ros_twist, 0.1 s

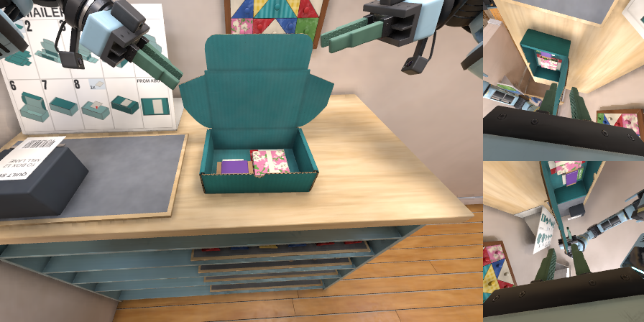R 594 -177 1089, -1 95 -31, -100 1 6, 30. L 597 105 1034, -3 -71 -71, 100 -2 -2, 26. Base. Head -3 46. Camera 234 -4 1178, 69 -4 -72, -5 -100 0

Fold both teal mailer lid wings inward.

right_twist: {linear: {x: 0.000, y: 0.065, z: -0.020}, angular: {x: 0.00, y: 0.00, z: 0.00}}
right_gripper: {position: 0.022}
left_twist: {linear: {x: -0.005, y: -0.058, z: -0.050}, angular: {x: 0.00, y: 0.00, z: 0.00}}
left_gripper: {position: 0.023}
cmd_vel: {linear: {x: 0.000, y: 0.000}, angular: {z: 0.00}}
head: {pan: 0.00, tilt: 0.00}
